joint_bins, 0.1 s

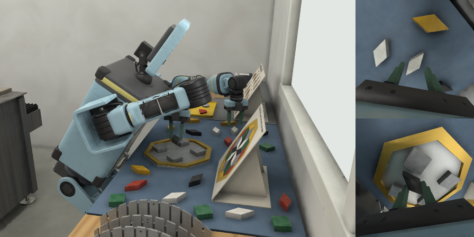R joints 143 -7 -94 114 -66 90 27, 268 40 912, 0 -26 -96, 100 0 0, 33. L joints 113 55 -69 102 88 -104 -19, 519 317 902, 0 0 -100, 90 43 0, 52. Torso joints 330. Base. Camera 534 -1294 1464, -18 93 -32, 98 19 1

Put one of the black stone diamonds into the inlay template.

127 127 127 128 127 128 128 55 127 129 128 128 127 129 127 122 128 128 128 128
